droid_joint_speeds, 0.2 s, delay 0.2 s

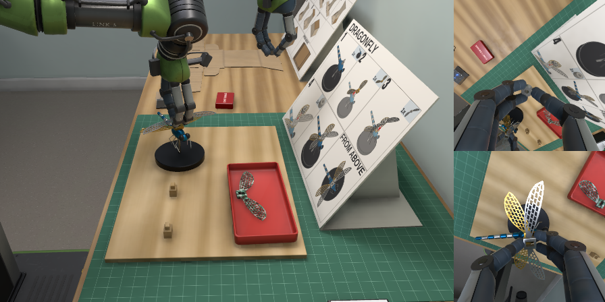R joints -16 14 68 37 -92 75, 493 -37 116, 1 -3 -100, 50 -86 3, 14, tips 0 -15 145, 12 16 147, -12 16 147. L joints -7 35 52 28 -56 134, 715 104 211, 0 0 -100, 73 -69 0, 5, tips 0 11 144, 12 -13 145, -12 -9 145. Torso joints 841. Base. Camera 569 -835 544, 3 84 -54, 100 -4 0

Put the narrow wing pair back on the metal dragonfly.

[0.00, 0.02, -0.05, 0.00, 0.03, -0.02, 1.00, 0.000, 0.000, 0.000, 0.000, 0.000, 0.000, 0.000, 0.000, 0.000, 0.00, 0.00, 0.00, 0.00, 0.00, 0.00, 1.00, 0.000, 0.000, 0.000, 0.000, 0.000, 0.000, 0.000, 0.000, 0.000, 0.000, 0.000, 0.000, 0.00]
